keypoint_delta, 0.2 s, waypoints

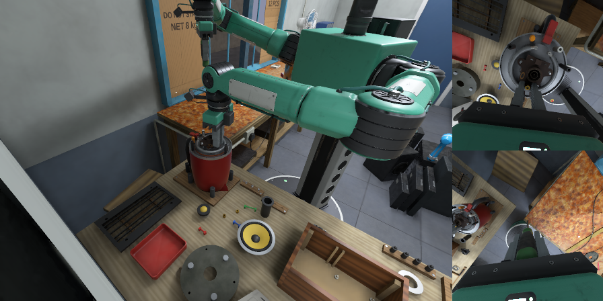R -78 201 876, 0 100 0, -22 0 97, 29. L -13 386 551, 0 100 0, 45 0 89, 15. Base. Camera 602, 2 61 79, 100 -4 0

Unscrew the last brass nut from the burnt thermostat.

R500500500494499529507499472 L500501500495499487508499514 B500500500
